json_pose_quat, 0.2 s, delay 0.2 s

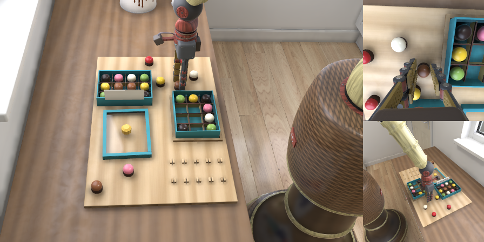R 545 -199 828, 0 0 -100, -19 98 0, 28. Base. Camera 572 798 1722, -3 -68 -74, -100 -4 7
{"arm": {"position": [0.545, -0.199, 0.828], "rotation": [0.001, 0.096, -0.995, -0.001], "gripper": 0.028}, "base": [0.000, 0.000, 0.000]}

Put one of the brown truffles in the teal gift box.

{"arm": {"position": [0.544, -0.195, 0.837], "gripper": 0.025}}
